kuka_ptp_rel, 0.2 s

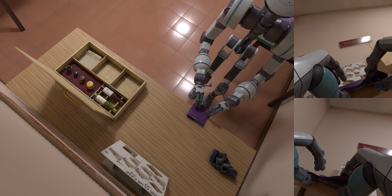R joints 5 12 -17 114 19 8 -2, 593 -39 832, 82 40 -42, 46 -1 89, 12, tips 22 40 154, 30 73 155, 6 72 155. L joints 6 12 -14 114 -25 8 44, 602 57 840, 79 -44 -42, -47 1 -88, 28, tips 21 -34 153, 30 -83 154, 6 -83 155. Torso joints 482. Base. Camera 1336 -141 2197, -37 -17 -91, -58 81 8

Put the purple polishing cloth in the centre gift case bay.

R: PTP_REL {A1 -0.09, A2 0.13, A3 -0.04, A4 -0.20, A5 0.01, A6 0.33, A7 0.06}
R: GRIP(0.6)
R: SET_thumb({thumb_x -0.2, thumb_y 2.6, thumb_z 0.4})
R: SET_index({index_x 0.0, index_y -3.6, index_z 0.2})
R: SET_middle({middle_x 0.0, middle_y -3.1, middle_z 0.2})
L: PTP_REL {A1 0.00, A2 -0.03, A3 0.04, A4 -0.12, A5 0.01, A6 0.11, A7 -0.02}
L: GRIP(27.3)
L: SET_thumb({thumb_x 0.0, thumb_y 1.0, thumb_z -0.1})
L: SET_middle({middle_x 0.0, middle_y 1.2, middle_z 0.0})
